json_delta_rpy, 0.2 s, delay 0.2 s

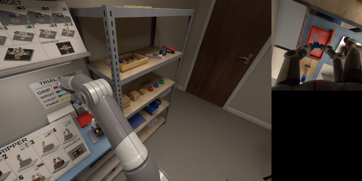R 770 53 149, 14 -22 -96, -91 -42 -4, 14, tips 0 -20 175, 30 95 176, 0 17 177, -30 95 176. Base. Camera 12 105 772, 65 -48 -59, -59 -80 0

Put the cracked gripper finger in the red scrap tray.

{"arm": {"position": {"x": 0.6, "y": 0.1, "z": 0.2}, "grip": 0.00}}
